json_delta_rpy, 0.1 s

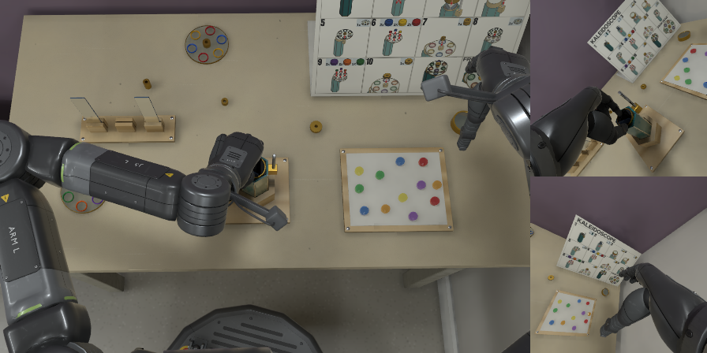R 530 -213 397, 0 0 -100, 100 0 0, 96, tips 15 -12 123, 21 106 124, 4 106 125, -13 107 122, -28 104 102. L 431 83 174, 11 -2 -99, -99 10 -12, 8, tips 16 -32 124, 16 -65 125, 6 -44 68, -10 -41 61, -22 -40 55. Base. Camera 139 -16 1091, 30 7 -95, 25 -97 1

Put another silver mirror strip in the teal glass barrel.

{"left": {"grip": 0.05, "little": {"little_x": 0.3, "little_y": 0.4, "little_z": 2.0}}}
